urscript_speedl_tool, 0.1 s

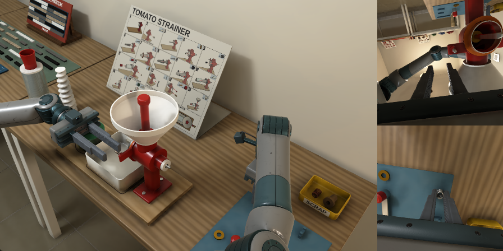R 216 851 682, 0 100 0, 66 0 75, 18. L -188 670 683, 75 0 -66, 66 0 75, 35. Base. Camera 888, 1 65 76, 100 -2 0

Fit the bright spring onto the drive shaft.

speedl(in_tool([0.035, -0.068, -0.205, 0.00, 0.41, 0.00]), a=5) # right
rq_move(255) # right
speedl(in_tool([0.000, 0.000, 0.000, 0.00, 0.00, 0.00]), a=5) # left
rq_move(186) # left
set_base([0.000, 0.000, 0.00])
